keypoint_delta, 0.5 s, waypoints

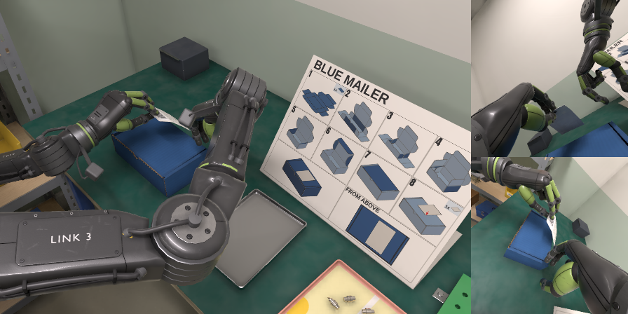R -62 578 649, -1 100 1, -56 -2 83, 33, tips 14 23 124, 24 71 125, 6 71 125, -10 40 66, -22 39 60. L -191 540 715, 62 50 61, -35 87 -35, 0, tips 15 -42 123, 24 -52 125, 7 -53 124, -10 -43 56, -22 -42 51. Base. Camera 1506, 0 69 73, 100 0 0

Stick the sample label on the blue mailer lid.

R500500500497500504502501496t500500500i500499500m500499500r500501499l500500500 L502501487500500498501500498t501489496i498506497m500504498r500500500l500500500 B500500500
